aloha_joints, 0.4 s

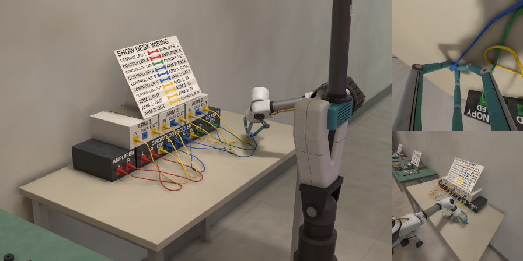R joints 48 69 -63 89 38 -63 -10, 634 -654 12, 40 -44 -81, 74 67 0, 11, tips 0 -24 200, 2 2 199, -7 3 201. Torso joints 351. Base. Camera -568 1484 940, 54 -76 -35, -81 -58 1
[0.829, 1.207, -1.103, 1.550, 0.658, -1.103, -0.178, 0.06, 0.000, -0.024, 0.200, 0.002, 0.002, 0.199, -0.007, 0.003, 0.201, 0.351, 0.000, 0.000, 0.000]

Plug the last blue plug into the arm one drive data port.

[0.826, 1.204, -1.106, 1.544, 0.660, -1.097, -0.178, 0.24, 0.000, 0.006, 0.188, -0.033, -0.019, 0.177, 0.034, -0.019, 0.176, 0.351, 0.000, 0.000, 0.000]
